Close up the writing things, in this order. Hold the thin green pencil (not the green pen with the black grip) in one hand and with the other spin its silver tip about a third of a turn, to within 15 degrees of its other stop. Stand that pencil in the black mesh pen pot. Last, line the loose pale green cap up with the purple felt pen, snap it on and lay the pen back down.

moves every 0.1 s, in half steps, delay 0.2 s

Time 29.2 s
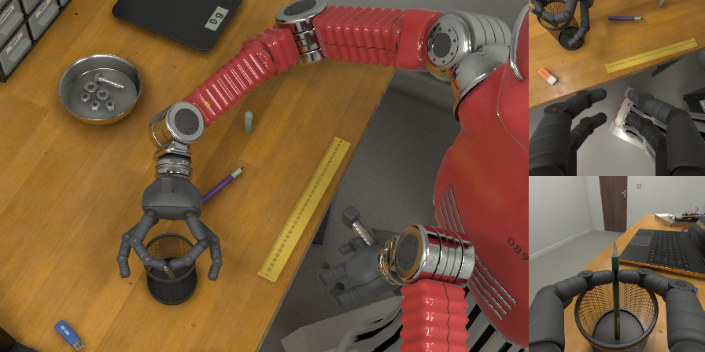C559 R477790382498526404400502502003t518490630i518509630m482568640r482432640e533783499 L541769376467588534572500569026t518521647i518479647m482479647r482521647e562733275

Rt500481502i500521502m500491505
R501492504t500482506i500521507m500496503r500504503
R501478519t500484511i500518512m500502502r500498502
R502464536t500486513i500515513m500506501r500494501
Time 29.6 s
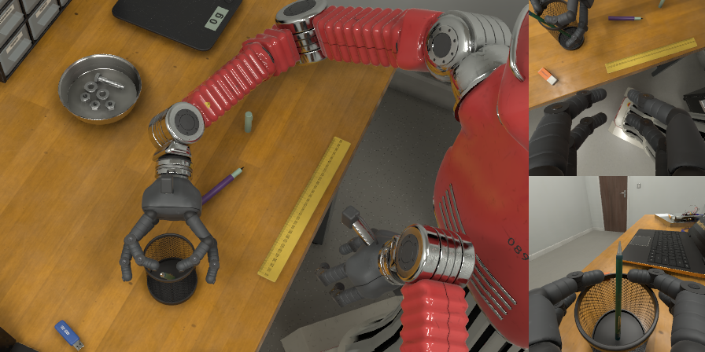C559 R477790382498526404400502502032t518475632i518523631m482563644r482437644e533783499 L541769376467588534572500569026t518521647i518479647m482479647r482521647e562733275

R503452545t500487510i500512509m500508501r500492501
R503446545t500489505i500511505m500509501r500491501
R502438543t500489501i500510501
R501438539t500490500i500510500m500503500
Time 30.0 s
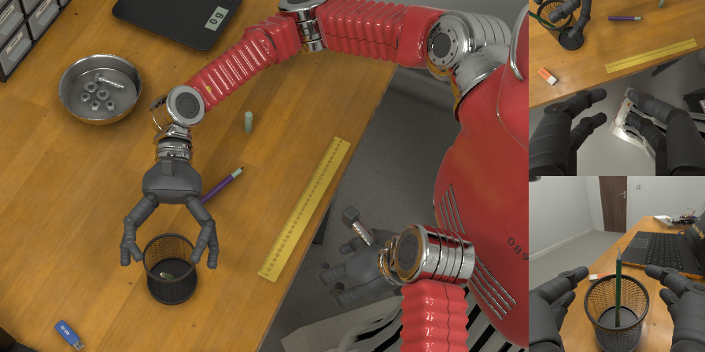C559 R477785388498526404400502502073t518456645i518545645m482568646r482432646e534779504 L541769376467588534572500569026t518521647i518479647m482479647r482521647e562733275

R502456526i500507500
R501480512
hold
R500496500
